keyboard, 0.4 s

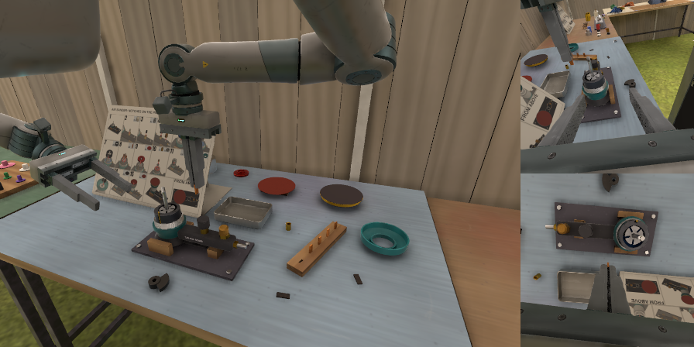R -155 285 580, 0 100 0, -91 0 42, 2. L -351 301 553, 84 40 -36, -39 -1 -92, 78. Base. Camera 431, -1 42 91, 100 2 0

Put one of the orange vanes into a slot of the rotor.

R> a36 f12 s23 q1
